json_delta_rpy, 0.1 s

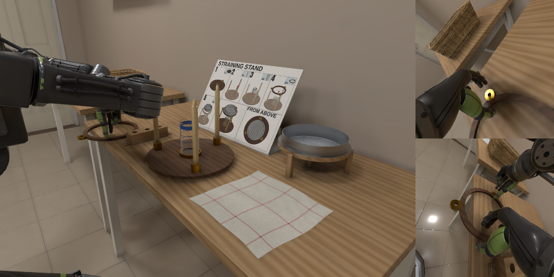R 345 227 32, 0 0 -100, 40 92 0, 42, tips 15 18 124, 24 75 125, 6 76 125, -10 40 66, -21 39 60. L 430 422 32, 0 0 -100, -40 -92 0, 61, tips 14 -9 125, 23 -85 125, 6 -85 125, -9 -40 66, -21 -39 59. Base. Camera 100 -777 395, 53 76 -38, 82 -58 -1

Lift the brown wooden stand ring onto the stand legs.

{"right": {"position": {"x": -0.2, "y": -0.3, "z": -2.2}}, "left": {"position": {"x": -0.4, "y": -0.8, "z": -2.6}, "grip": 0.64}}
